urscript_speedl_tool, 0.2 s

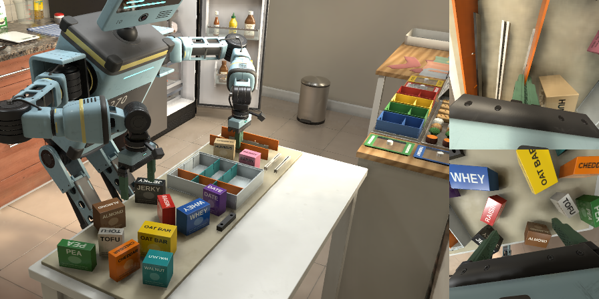R -208 710 1225, 0 100 0, -47 0 -88, 110. L 95 832 1791, 0 100 0, -47 0 -88, 2. Base. Camera 876, 2 43 90, 100 -5 0

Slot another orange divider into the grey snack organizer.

speedl(in_tool([0.000, 0.000, 0.000, 0.00, 0.00, 0.00]), a=5) # right
rq_move(0) # right
speedl(in_tool([-0.001, 0.000, -0.063, 0.00, 0.00, 0.00]), a=5) # left
rq_move(254) # left
set_base([0.000, 0.000, 0.00])
